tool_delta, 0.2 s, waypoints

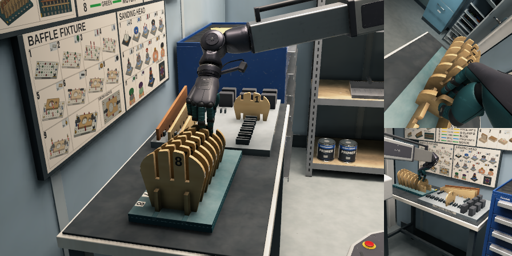R 31 396 1022, -1 100 1, -30 0 -95, 16, tips 15 32 122, 24 63 123, 6 62 122, -9 30 74, -17 31 64. Base. Camera 518, -1 36 93, 100 4 0

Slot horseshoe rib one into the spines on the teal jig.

R500500497500500500499t499499500i500499500r500499500l500501502 B500500500
